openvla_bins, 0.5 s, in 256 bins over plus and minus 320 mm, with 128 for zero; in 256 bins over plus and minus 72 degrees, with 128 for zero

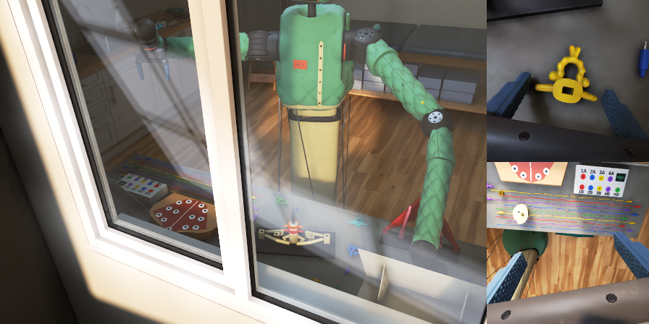R -382 -366 1970, 7 84 53, -97 -5 22, 110. L 707 417 1694, 46 53 71, 62 38 -69, 90. Base. Camera 2097, -7 -85 -53

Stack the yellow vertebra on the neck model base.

128 128 128 128 128 128 255 128 127 127 128 128 128 152 128 128 128
